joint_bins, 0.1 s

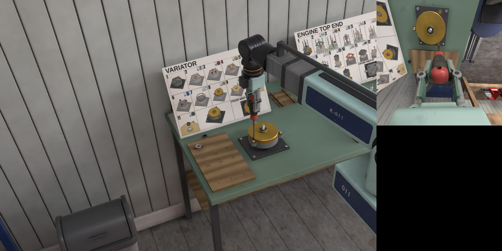R joints 78 92 60 60 0 -93 -83, 175 -565 226, 0 0 -100, -9 100 0, 31. Torso joints 673. Base. Camera 714 546 1120, -20 -76 -62, -94 33 -11

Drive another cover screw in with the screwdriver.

128 127 128 128 128 129 105 60 128 128 128 128
